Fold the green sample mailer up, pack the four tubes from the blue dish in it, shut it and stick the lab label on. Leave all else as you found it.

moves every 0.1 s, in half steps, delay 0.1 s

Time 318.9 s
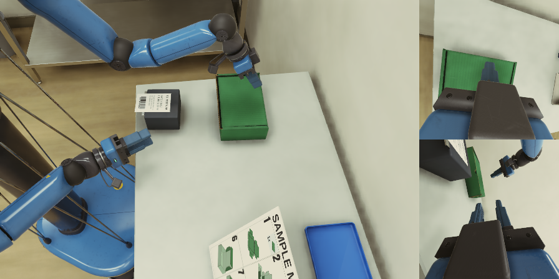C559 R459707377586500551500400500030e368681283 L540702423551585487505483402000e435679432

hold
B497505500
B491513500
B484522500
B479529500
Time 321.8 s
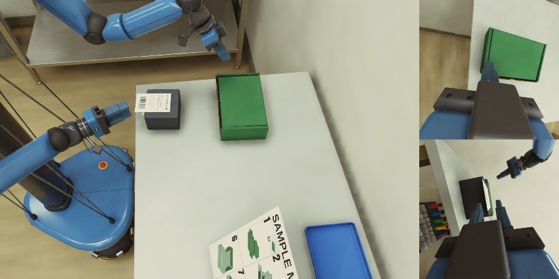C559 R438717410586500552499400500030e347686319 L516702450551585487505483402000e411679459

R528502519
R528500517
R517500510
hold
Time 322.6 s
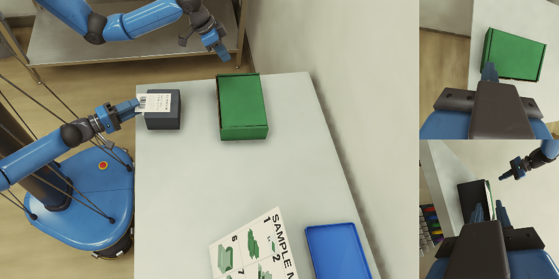C559 R444718414586500552500400500030e348688325 L516702450551585487505483402000e411679459

R498500500500498502500
hold
R500500500500500500500
hold
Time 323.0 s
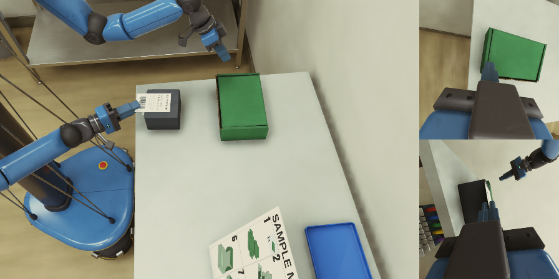C559 R444718414585500552500400500000e348688325 L516702451551585487505483402000e411679459

hold
hold
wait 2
R500498500500500502500
R500496500500500504500
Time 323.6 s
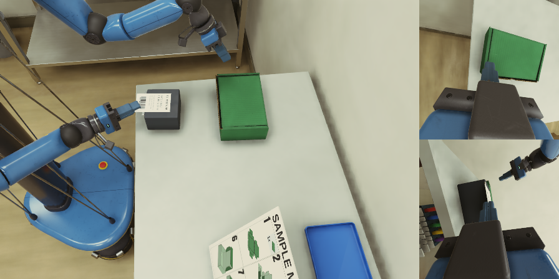C559 R444718414585500552500400500000e348688325 L516702450551585487505483402000e411679459

R500492500499500506500
R498490500499500508500
R498490500501500508500
R498488500501500506500
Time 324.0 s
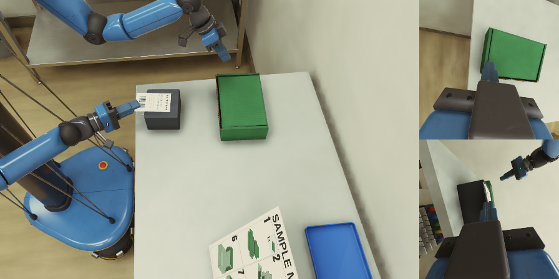C559 R444717414585505552505400501000e347687324 L516702450551585487505483402000e411679459

R500490498499502506500
R498490500499500506500
R498490502499500506500
R498488500500500504500
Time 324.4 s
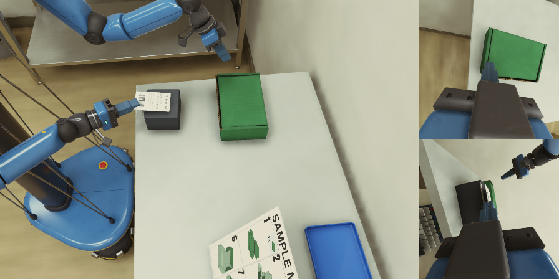C559 R444715414585508552509400500000e346687323 L516702450551585487505483402000e411679459

R498488500500500504500
R498490500500500504500
R498488500500500504500
R500488500
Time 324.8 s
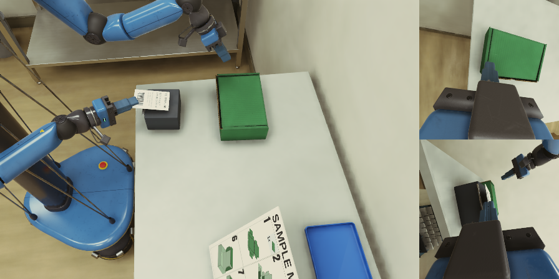C559 R443712414585512552513401501000e346686322 L516702450551585487505483402000e411679459

R500488500502500502500
R500488500502500502500
R498490500500500502500
R498490500500500502500
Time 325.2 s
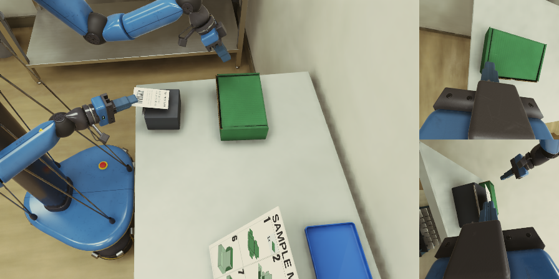C559 R443710414584513552515401500000e345686321 L516702450551585487505483402000e411679459

R500488500500500502500
R500488500500500502500
R500490500500500502500
R500490500500500502500
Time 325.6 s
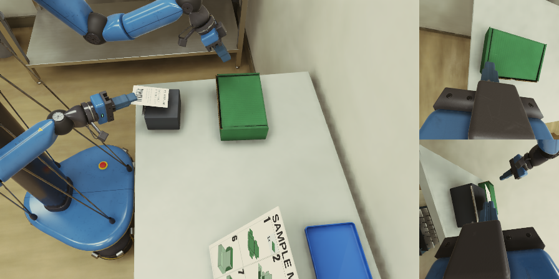C559 R443707414584514552516401501000e345686321 L516702450551585487505483402000e411679459

R500492500
hold
hold
R514490497500498504500 L505500492502502498514
